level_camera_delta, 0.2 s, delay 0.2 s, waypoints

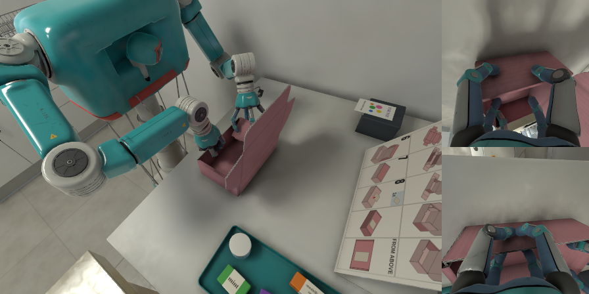R -82 562 465, 16 98 14, 97 -18 14, 3, tips 0 -8 119, 9 0 120, 0 8 119, -7 0 119. L 47 541 541, 6 87 -49, 99 0 13, 76, tips 0 43 123, 43 0 123, 0 -46 123, -43 0 123. Base. Camera 605, -8 76 64, 99 11 0

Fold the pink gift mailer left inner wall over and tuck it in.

R500508500500500501497t500513491i476500482m500477483r522500483 L503503498504499495483t500499500i499500500m500505500r500500500 B500500500
